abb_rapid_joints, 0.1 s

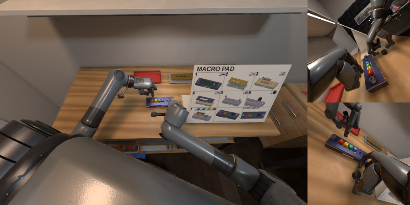R joints 28 23 -70 113 -1 -85 71, 439 59 16, 0 0 -100, 99 17 0, 19, tips 17 22 108, 26 71 109, 6 44 75, -13 40 66. L joints -2 24 3 115 74 -73 -52, 502 191 57, 19 -36 -91, -43 80 -41, 0, tips 23 -44 81, 24 -47 124, 6 -44 75, -13 -41 67. Torso joints 633. Head 22 56. Camera 116 27 595, 52 21 -83, 37 -93 0
T_ROB_R: MoveAbsJ [27.7,23.0,-69.8,112.7,-1.4,-85.3,71.1], vmax, fine, tool0;
T_ROB_R: g_MoveTo 19.2;
T_ROB_R: Set_thumb [16.8,21.7,107.5];
T_ROB_R: Set_index [26.2,71.1,109.3];
T_ROB_R: Set_middle [5.6,43.8,74.5];
T_ROB_R: Set_ring [-13.1,40.0,66.4];
T_ROB_L: MoveAbsJ [-2.4,24.5,2.8,115.3,74.4,-72.6,-51.8], vmax, fine, tool0;
T_ROB_L: g_MoveTo 0.0;
T_ROB_L: Set_thumb [23.1,-43.8,80.6];
T_ROB_L: Set_index [23.5,-47.4,123.9];
T_ROB_L: Set_middle [5.6,-43.7,75.3];
T_ROB_L: Set_ring [-13.1,-40.6,66.9];
Set_torso [632.8];
Set_head [21.9,56.0];

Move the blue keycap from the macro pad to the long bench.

T_ROB_R: MoveAbsJ [28.0,22.9,-69.6,112.5,-1.2,-85.3,71.0], vmax, fine, tool0;
T_ROB_R: g_MoveTo 19.3;
T_ROB_R: Set_thumb [16.9,21.6,107.5];
T_ROB_R: Set_index [25.8,71.2,109.2];
T_ROB_R: Set_middle [5.6,43.8,74.6];
T_ROB_R: Set_ring [-13.3,40.0,65.7];
T_ROB_L: Set_thumb [23.4,-43.8,80.6];
T_ROB_L: Set_index [23.4,-46.4,123.5];
T_ROB_L: Set_middle [5.6,-43.6,75.2];
T_ROB_L: Set_ring [-13.2,-40.6,66.8];
